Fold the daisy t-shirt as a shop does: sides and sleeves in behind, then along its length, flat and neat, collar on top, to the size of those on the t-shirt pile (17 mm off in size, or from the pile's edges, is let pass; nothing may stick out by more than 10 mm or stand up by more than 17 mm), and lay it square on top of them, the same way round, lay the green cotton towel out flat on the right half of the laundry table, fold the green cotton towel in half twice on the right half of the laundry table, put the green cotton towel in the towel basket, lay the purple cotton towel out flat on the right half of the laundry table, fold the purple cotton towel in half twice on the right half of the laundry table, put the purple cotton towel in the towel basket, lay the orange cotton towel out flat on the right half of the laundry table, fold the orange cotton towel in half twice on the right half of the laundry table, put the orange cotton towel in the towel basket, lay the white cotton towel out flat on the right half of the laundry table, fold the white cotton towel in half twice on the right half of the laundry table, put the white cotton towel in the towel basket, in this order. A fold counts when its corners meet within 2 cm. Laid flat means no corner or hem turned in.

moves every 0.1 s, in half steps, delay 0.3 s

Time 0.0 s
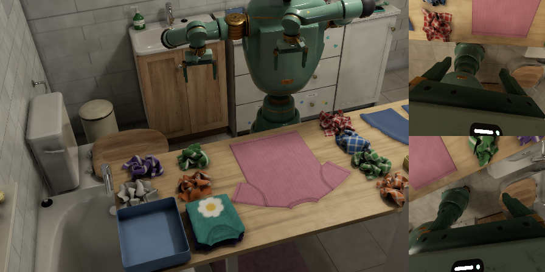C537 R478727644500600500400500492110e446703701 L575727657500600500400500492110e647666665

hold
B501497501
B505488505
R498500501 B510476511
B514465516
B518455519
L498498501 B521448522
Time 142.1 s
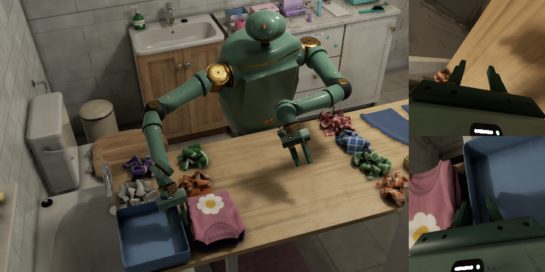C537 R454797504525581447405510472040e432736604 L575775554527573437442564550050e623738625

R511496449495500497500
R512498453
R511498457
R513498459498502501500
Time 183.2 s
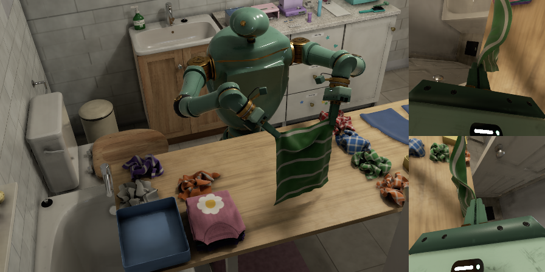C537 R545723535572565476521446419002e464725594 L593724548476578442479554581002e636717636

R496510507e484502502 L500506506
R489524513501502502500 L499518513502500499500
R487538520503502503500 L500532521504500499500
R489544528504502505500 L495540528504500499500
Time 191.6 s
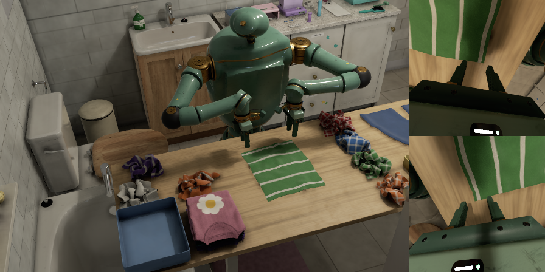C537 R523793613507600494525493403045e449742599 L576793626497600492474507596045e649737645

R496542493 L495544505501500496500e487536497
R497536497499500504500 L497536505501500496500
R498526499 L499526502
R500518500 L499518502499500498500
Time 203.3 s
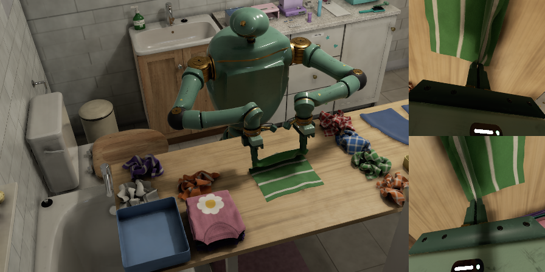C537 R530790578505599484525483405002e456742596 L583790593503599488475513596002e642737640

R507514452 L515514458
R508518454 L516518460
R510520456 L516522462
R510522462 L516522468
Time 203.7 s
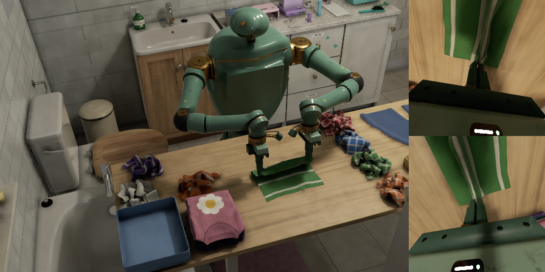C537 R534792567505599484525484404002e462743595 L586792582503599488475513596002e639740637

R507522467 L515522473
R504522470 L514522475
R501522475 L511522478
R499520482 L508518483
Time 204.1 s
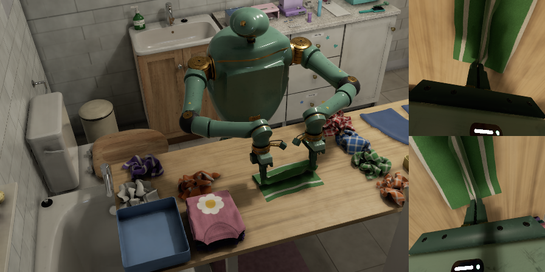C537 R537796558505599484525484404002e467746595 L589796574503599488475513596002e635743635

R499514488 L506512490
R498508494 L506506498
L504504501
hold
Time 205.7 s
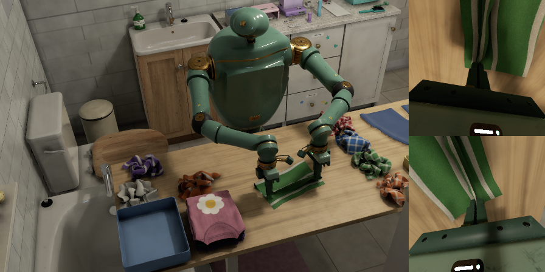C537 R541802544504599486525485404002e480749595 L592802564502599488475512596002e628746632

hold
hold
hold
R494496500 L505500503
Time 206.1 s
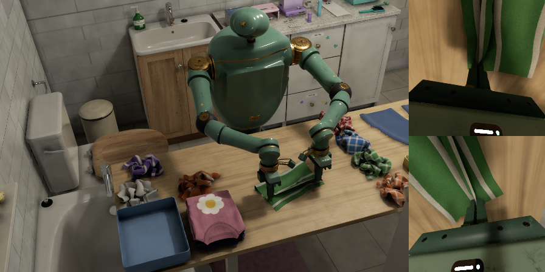C537 R542804542504599487525486404003e483749595 L592804562502599490475510596002e626747632

R494488500498498501500 L507496502501498498500
R494478500 L507492502501496498500
R496474499499496502500 L505492503499496498500
R496474495497496503500 L505492503499494498500
R498474492496494501500 L504492501502494499500
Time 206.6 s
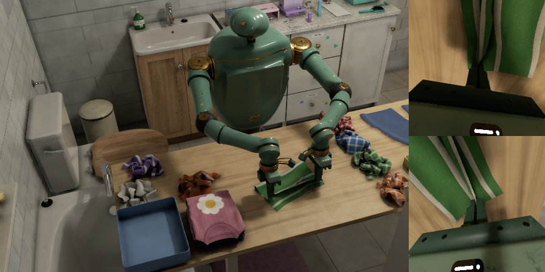C537 R542802542504599486525486404002e483748595 L593804562502599490474510596002e626747632

R501476487496492501500 L504494501502492499500
R503480482494492502500 L505494503499490498500
R508484477492492500500 L505494503499490498500
R509488475491492498500 L504496501499490498500
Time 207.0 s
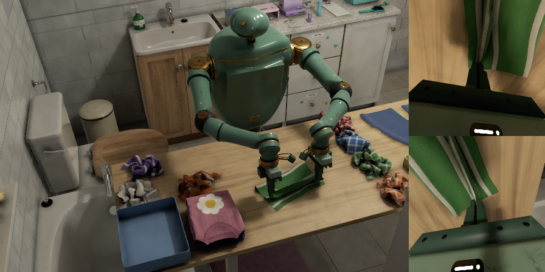C537 R542797541505599485529484405002e482746594 L593802562503599490471510595002e626746631

R508500475491492498500 L504500499501490498500
R506510478492490500500 L504504499502490499500
R507520481494492500500 L504506501500492500500
R507524488494494500500 L503510503499492498500
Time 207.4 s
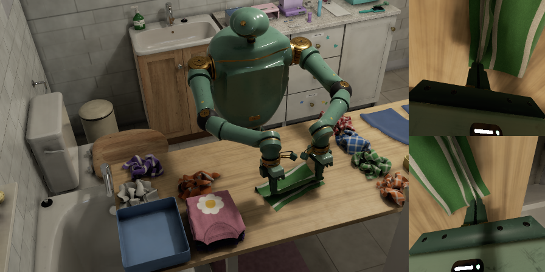C537 R544794537507598482534481408002e485744594 L593801562504599490464511593002e626745631

R504526491494494500500 L503512503499492498500
R500526494496494499500 L501512504
R499520496496494499500 L503510503500496500500
R497512497 L505506503500496500500
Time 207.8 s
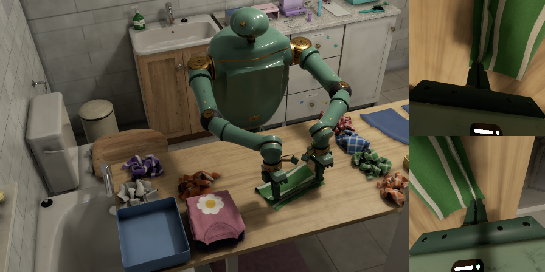C537 R546797533509597479540477411002e488746595 L593802562504599490459510591002e625745631

R498508499
hold
hold
hold
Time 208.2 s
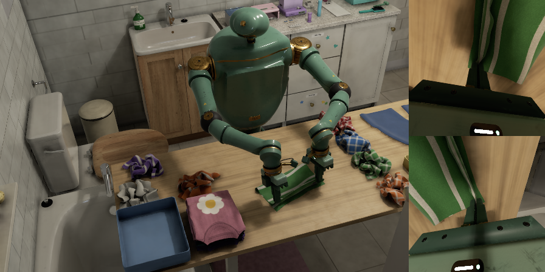C537 R547801532511597477543474413002e488748596 L593804562504599490456511589002e625746631

R487490504501498502500 L497490505504498499500
R478480510503496503500 L492476508506496500500
R471472516505494505500 L483464515507494502500
R469466521508494506500 L480458524507492502500
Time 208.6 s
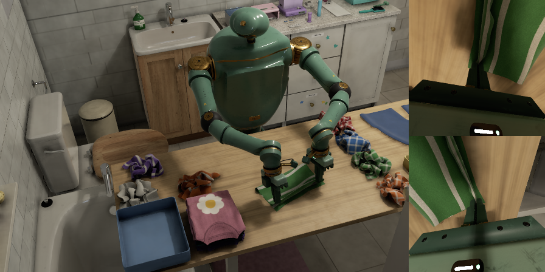C537 R547802533511597477543474413002e488748596 L593804562504599491455510589002e625746631

R466462526508496508500 L479458529509494502500
R467458530508496508500 L481456530509496504500
R470458533508498508500 L481456536509498504500
R473458537508500508500 L482456540507498502500
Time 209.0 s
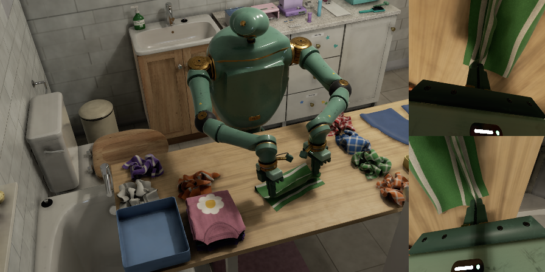C537 R541794537510598483547480414002e480746594 L588795566502600496451505587002e625741630

R472458541508500508500 L479462545507500502500
R472460541508500508500 L478464548507500502500
R470466542508502506500 L476468546507500502500
R470476540508500506500 L476474542507500502500
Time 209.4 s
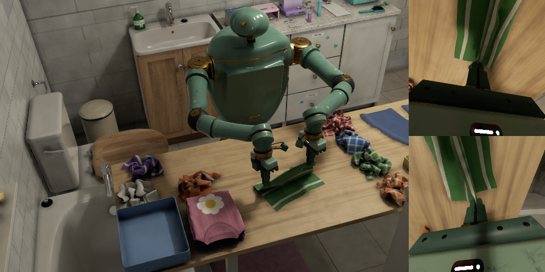C537 R537786544507599488549486414002e476742594 L584787572500600500450500587002e627737630

R469480538508500506500 L476478542507500502500
R470482540508500506500 L474480542506500500500
R470484540508500508500 L474482542507500502500
R473488537508500508500 L476488540507500502500
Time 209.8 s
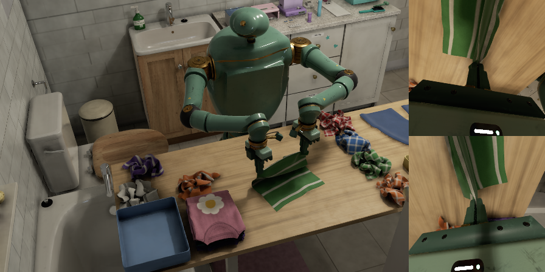C537 R531780553504600493549492413002e468738593 L579781581498600503451496587002e630732631

R485502521 L488504524507498502500
R495518505 L498518507507498502500
R505526488498502501500 L509524489505500503500
R512524476496500499500 L517524479
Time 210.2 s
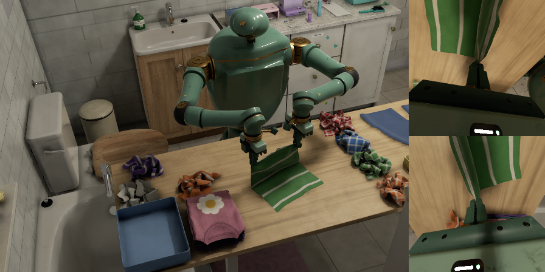C537 R526777561500600499550499413002e463734594 L573778589496600507451492587002e631729632

R515522473496500499500 L520520476502500501500
R515522471496500499500 L520520476
R515522471494500500500 L520522476
R515524473493500498500 L520524476499500498500
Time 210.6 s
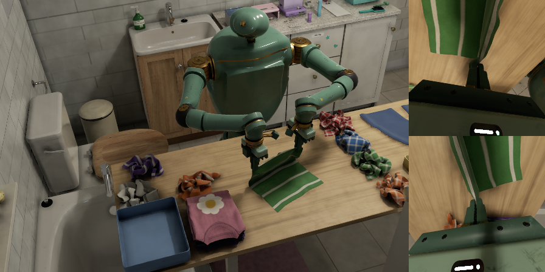C537 R528782558501600498549498413002e464737594 L575782586494599510451488586002e630732631

R513526473493500498500 L520526476
R513530473493500498500 L520528476498500499500
R511528472493500498500 L518528476
R509526475494500500500 L518528476
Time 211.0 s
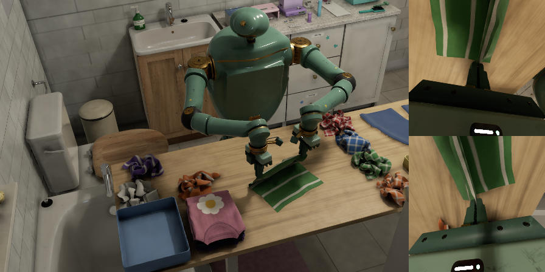C537 R532787552503600496549495413002e469741594 L579787580494599511451488586002e628735631

R507522479494502500500 L515522481499500496500
R504516484 L513516488
R500508492496500501500
hold
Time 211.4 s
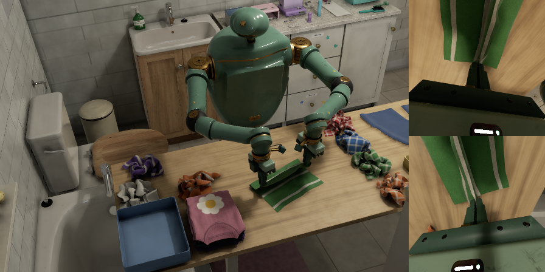C537 R535792547505600492549491413002e474744594 L582793575494599510451488586002e626739630

hold
R496500499
R497500497 L504502501
R500504492498500501500 L506504498500498500500
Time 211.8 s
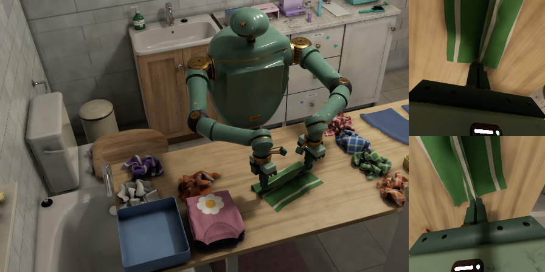C537 R536794545505599491549489414002e475746594 L583794574495599510451489586002e625740630

R504506486496498501500 L509508493
R507510481496498499500 L513512486499496498500
R511512478494496500500 L513514480498496499500
R512516476493496498500 L511514480498496499500
R513516473493496498500 L512516482498496499500
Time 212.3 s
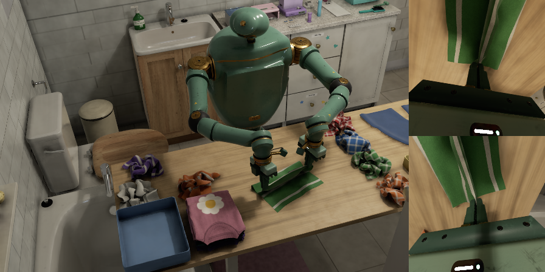C537 R536794544506599490550489414002e477746594 L584795573495599509450489586002e624740630

R512516476493496498500 L514516482498496499500
R512514478491496498500 L514516482497496497500
R511512480 L512516484
R510514483495500497500 L513516486
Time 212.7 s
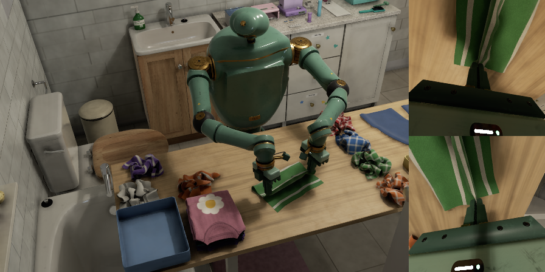C537 R539797539508599487552485416002e481747595 L586798568495600508448490585002e621742629

R510514485493500498500 L513516488497500497500
R510516485 L512516490
R507512488496500499500 L510512493
R504508493 L507510494498498499500
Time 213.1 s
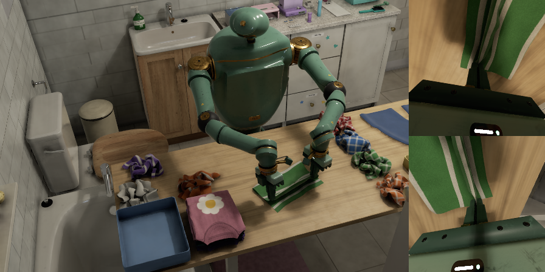C537 R542800535510598484553481417002e486748595 L588801564496600507446492584002e618743628

R501506496
R499502498 L502502501
R500498500498500501500
R498498501
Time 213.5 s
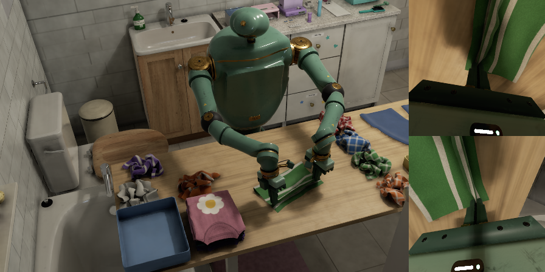C537 R544803532511598482553479418002e489749596 L590804562497600505446494584002e616744627

hold
hold
R499500502 L500500506502500501500
R497500505501500502500 L499500511
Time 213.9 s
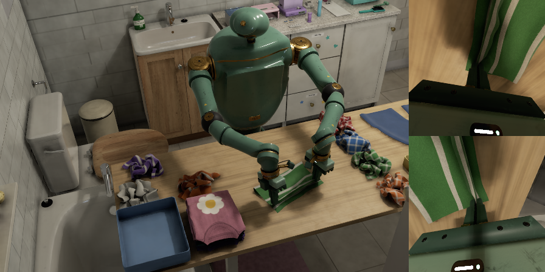C537 R544803532511598481553478418002e489749596 L590804562497600505446495584002e617744627

R498502507 L497500513504500501500
R498502507502502501500 L498500515505502503500
R498502507503502503500 L498498515505500503500
R498500507 L497498513505500503500
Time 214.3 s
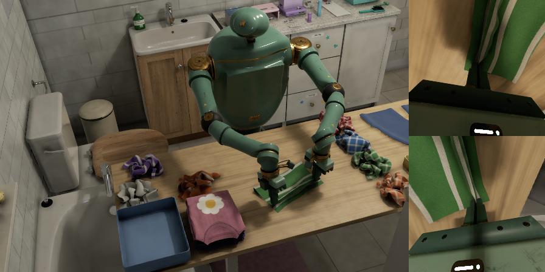C537 R544803533511598482553479418002e489749596 L590804563496600506446493584002e617745628

R497498505501500502500 L498498509502500501500
hold
hold
hold
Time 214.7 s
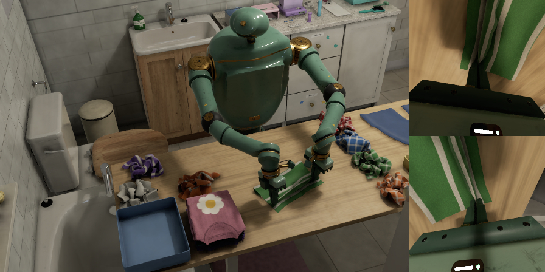C537 R544804534510598483552481417002e489749596 L589804566494599509446489584002e618745628

R504498493496500499540 L505498496497500497540
R509496487493500498540 L511498489495500495540
R511494487493500496525 L513498486492500494537
R511494487492498494500 L511498487490500494500
R511496487490498494500 L510496485488500493500
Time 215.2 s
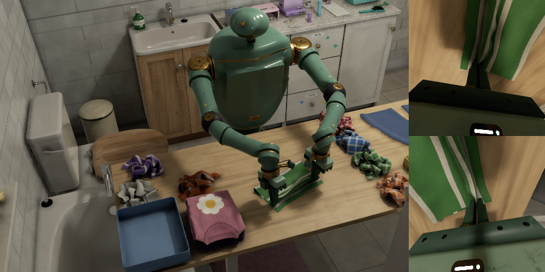C537 R544804533510598483552480417020e489749596 L590804565495600508446491584008e619745628

R511496487490500494500 L512494484490500493500
R512494484492500494500 L510494483490500493500
R511492480492500494500 L510494483490500493500
R510484483490500494500 L513488486488500493500
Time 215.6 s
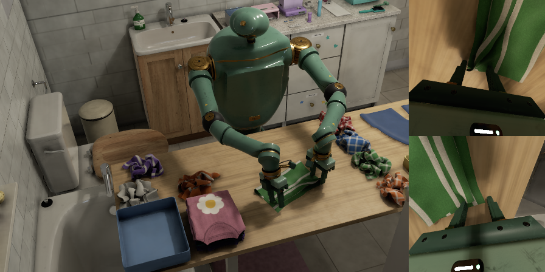C537 R547803530514596477552473419045e490749596 L592804562499600501446499584045e619745629

R507476490490500494500 L514478492485500492500
R499462496490500494500 L512462497487500491500
R490452503493500496500 L509450502490500493500
R485448504495500497500 L507444502490500494500
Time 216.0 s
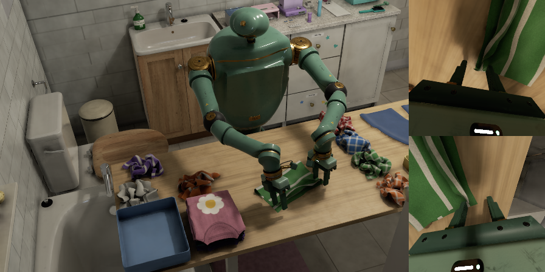C537 R549801526518594470551465421045e490748596 L595802558505600492446510584045e622743629

R487454504497500497500 L509452504493500496500
R493470504 L505470503
L502490501499500498500
L500498500
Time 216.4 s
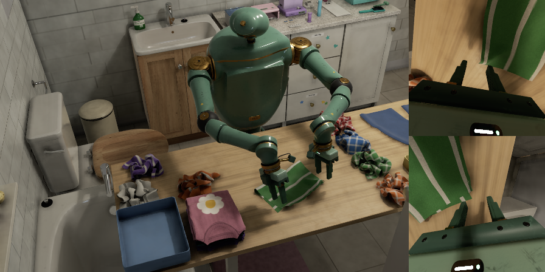C537 R548792526520592466550460423045e484747595 L597793558510598484447519583045e626740630

hold
R501498502500500500460
R502502508501500502460
R503508518502500501463
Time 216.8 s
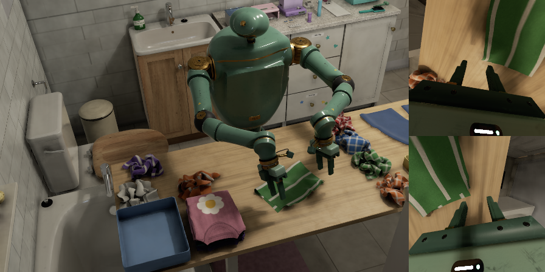C537 R547789526521591465549459423045e482746594 L598789558512598483447521582045e627738630

R503514526505500503500
R504518528507500504500
R505524526507500504500
R506530521505500503500
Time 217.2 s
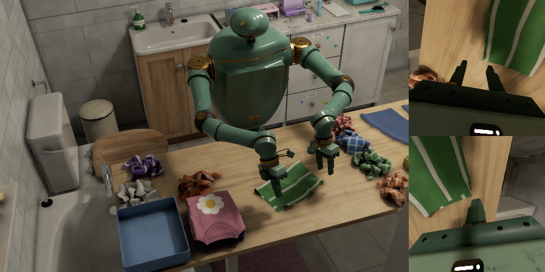C537 R547789528521592466550460423000e482746595 L598789558512598483447521582045e627738630

R505534511502500501500
R504534505
R503528503
R501518502
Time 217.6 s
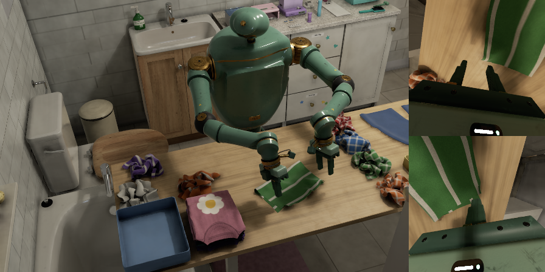C537 R548795533518594470550465421000e482749595 L598789558512598483447521582045e627738630

R501508502
hold
hold
hold
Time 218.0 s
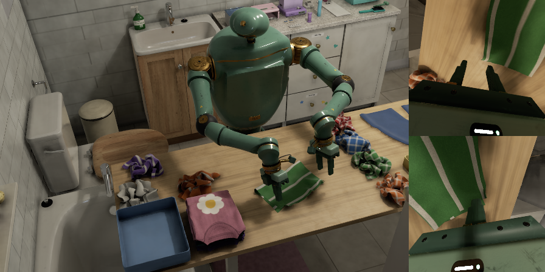C537 R549801533518594471551466421000e483752596 L598789558512598483447521582045e627738630

hold
hold
R498498501
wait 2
R501498502
hold
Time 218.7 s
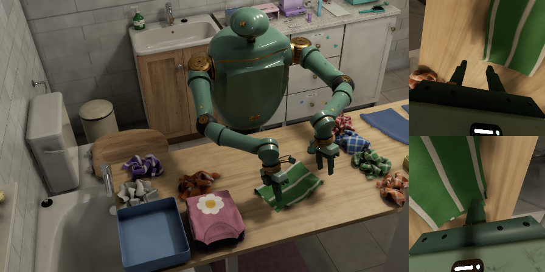C537 R549801534518594471551466421000e483752596 L598789558512598483447521582045e627738630

R501496502500502500526
R502490499500506500500
R503484497498512499500
R507480494495520497500e505484496
R510478491493526498500
R513484486495524497500
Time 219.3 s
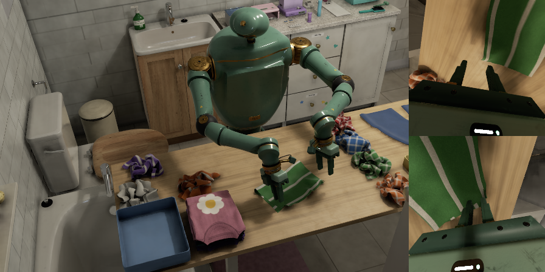C537 R549800533518594470549466420026e483751596 L598789558512598483447521582045e627738630

R516496483498516499500
R516506483
R511512487
R505514488
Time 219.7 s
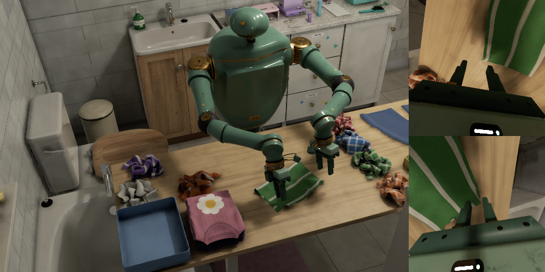C537 R551797531514592465535462414026e486749596 L598789558512598483447521582045e627738630

R500516494
R499518496
R500518500
R502514499
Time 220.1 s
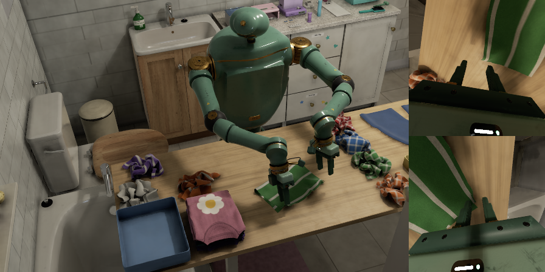C537 R554799528513592464532462413026e493748597 L598789558512598483447521582045e627738630

R501508498
R499502498
hold
hold
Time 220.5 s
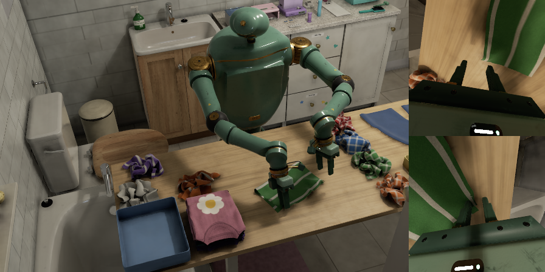C537 R554803527513592464532462414026e494750597 L598789558512598483447521582045e627738630

R499500502499500498497
R499502502
R499502502500500500497
R501502504
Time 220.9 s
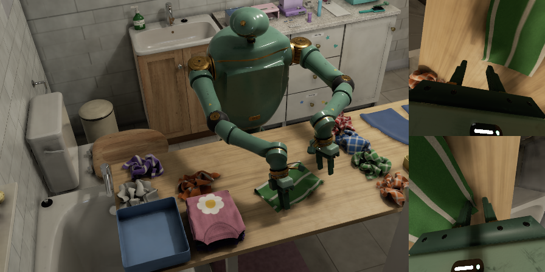C537 R554804527513592464533461414025e494750597 L598789558512598483447521582045e627738630

R501502504500500500497
R499500504
R499500502500500500497
R499502502
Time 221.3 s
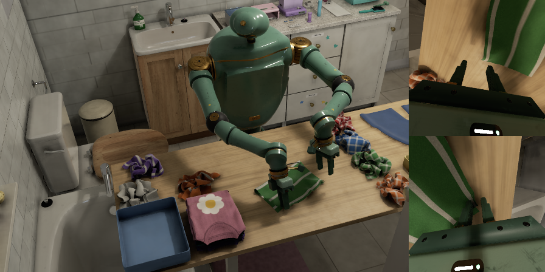C537 R554804527513592464532461414017e494750597 L598789558512598483447521582045e627738630

R501504502500500500497
hold
R499502502500500500497
hold
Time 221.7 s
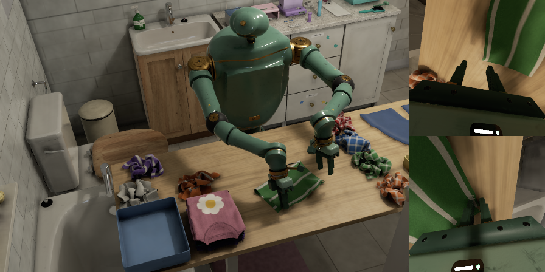C537 R553805528513592464532461414011e493751597 L598789558512598483447521582045e627738630

R500500500500500500497
hold
hold
hold
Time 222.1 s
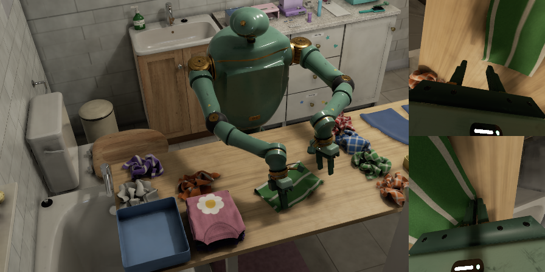C537 R553805528513592464532461414002e493751597 L598789558512598483447521582045e627738630

R498498501
R498492501501496498505
R496486501505492495500
R494484502507490494500
R492488500509488493500
R487494499510486491500
